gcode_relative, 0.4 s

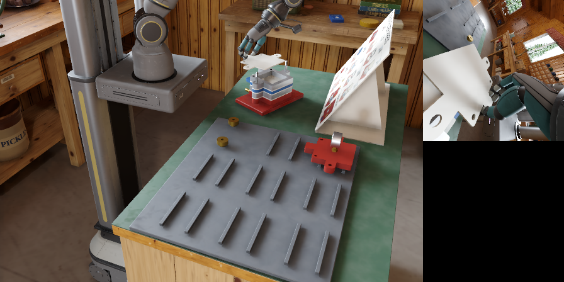R 351 101 152, -33 7 -94, -46 -88 9, 22, tips 12 20 105, 18 55 106, 3 53 105. Base. Camera 728 -1112 657, -32 77 -55, 92 38 -1

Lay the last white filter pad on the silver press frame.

G91 G1 X14.5 Y25.5 Z-8.5 A0.5 B0.1 C-1.1 S7.0
